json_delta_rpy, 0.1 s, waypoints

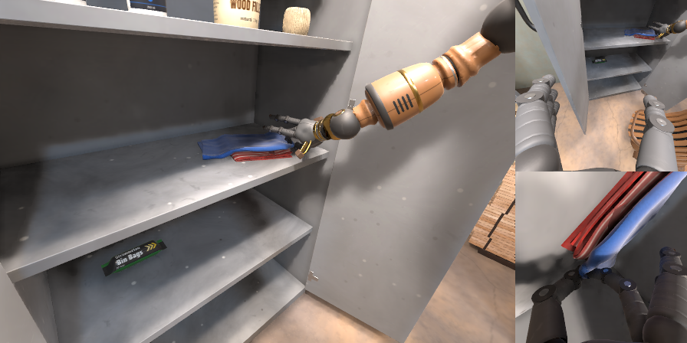R 357 -644 803, 54 -70 -47, 75 14 64, 0, tips 0 -29 143, 23 89 140, 0 -13 138, -23 91 139. L 403 341 968, 42 -80 -42, -89 -46 -1, 126, tips 0 76 145, 23 -74 147, 0 -74 147, -23 -74 147. Camera 435 137 1074, 2 -89 -46, -100 -5 7

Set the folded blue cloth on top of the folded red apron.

{"right": {"position": {"x": -5.8, "y": 1.6, "z": 3.5}, "rotation": {"roll": 0.0, "pitch": -0.1, "yaw": 0.5}, "thumb": {"thumb_x": 0.0, "thumb_y": 29.9, "thumb_z": -12.0}, "index": {"index_x": 0.0, "index_y": -1.9, "index_z": 1.1}, "middle": {"middle_x": 0.0, "middle_y": -27.4, "middle_z": -24.9}, "ring": {"ring_x": 0.0, "ring_y": -4.7, "ring_z": 2.6}}, "left": {"position": {"x": 0.3, "y": 0.1, "z": 0.4}}}
